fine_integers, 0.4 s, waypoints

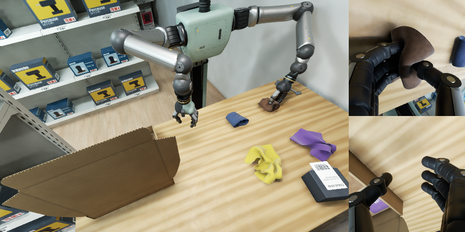R 502 -330 185, 0 0 -100, 50 87 0, 45, tips 0 -32 145, 23 31 147, 0 31 147, -23 30 147. L 494 259 48, 10 -51 -85, 17 -84 52, 12, tips 0 14 143, 23 -13 145, 0 -16 146, -23 -13 146. Base. Camera 983 -494 805, -65 15 -74, 35 93 -12
50235,-33028,18527,-8062,-30327,-7,4495,0,-3200,14513,2303,3054,14674,0,3065,14678,-2303,3034,14661,49417,25949,4771,25835,2601,735,1189,0,1361,14329,2303,-1347,14542,0,-1598,14619,-2303,-1305,14577,0,0,0

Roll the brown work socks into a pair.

50223,-33044,18523,-8062,-30326,-12,4477,0,-3137,14506,2303,2976,14668,0,3075,14672,-2303,2961,14654,49371,25761,4795,25843,2600,742,33,0,729,14065,2303,-1067,14446,0,-1114,14479,-2303,-1035,14484,1,0,1
